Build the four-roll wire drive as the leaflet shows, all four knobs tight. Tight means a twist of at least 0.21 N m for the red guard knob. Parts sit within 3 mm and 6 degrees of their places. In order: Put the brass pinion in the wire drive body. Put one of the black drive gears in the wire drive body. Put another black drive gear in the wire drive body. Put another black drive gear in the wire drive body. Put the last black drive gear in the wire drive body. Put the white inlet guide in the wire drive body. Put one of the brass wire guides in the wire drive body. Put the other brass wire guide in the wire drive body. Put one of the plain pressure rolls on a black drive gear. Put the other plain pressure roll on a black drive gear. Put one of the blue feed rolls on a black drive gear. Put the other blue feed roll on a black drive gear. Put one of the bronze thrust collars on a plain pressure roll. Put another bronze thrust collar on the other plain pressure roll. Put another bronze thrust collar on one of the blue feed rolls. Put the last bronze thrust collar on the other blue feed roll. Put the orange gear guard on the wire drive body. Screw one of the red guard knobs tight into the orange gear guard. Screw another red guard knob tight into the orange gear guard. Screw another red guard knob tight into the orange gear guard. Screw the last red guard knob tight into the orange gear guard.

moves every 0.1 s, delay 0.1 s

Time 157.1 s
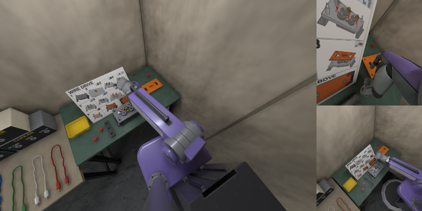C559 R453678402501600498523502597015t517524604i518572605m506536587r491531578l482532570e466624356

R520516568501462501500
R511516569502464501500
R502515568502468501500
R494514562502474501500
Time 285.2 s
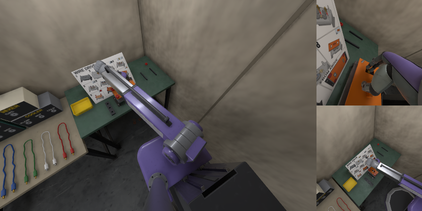C559 R433667416499600499589501545038t514521622i524574623m507574623r491531578l482532570e432616383

R563510532501482499500
R562515532501482499500
R562519532501482500500
R560521531501483500500
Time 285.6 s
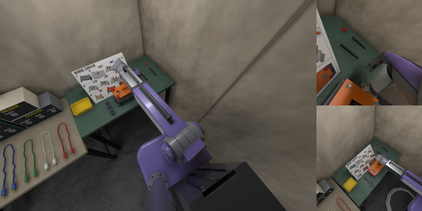C559 R457672428500600499576501565038t514521622i524574623m507574623r491531578l482532570e456621388

R561522531501483500500
R560523531501483500500
R558522530501483500500
R553520528501485500500
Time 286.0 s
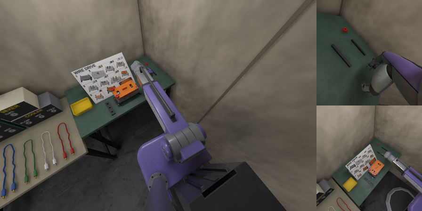C559 R482682442500600499557501582038t514521622i524574623m507574623r491531578l482532570e480628394

R543516522501488500500
R532512516501491500500
R520507510501494500500
hold
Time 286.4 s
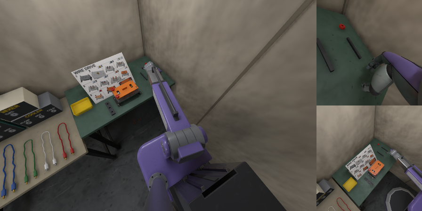C559 R495687449500600499546501589038t514521622i524574623m507574623r491531578l482532570e493633399

hold
R500499499501500500500
hold
hold
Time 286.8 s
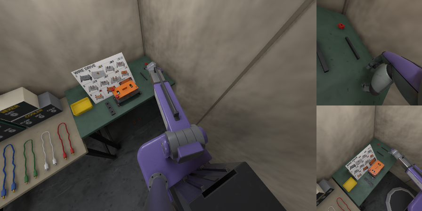C559 R496687449500600500545500590038t514521622i524574623m507574623r491531578l482532570e494633399

hold
hold
hold
R500500500
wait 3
B501501500
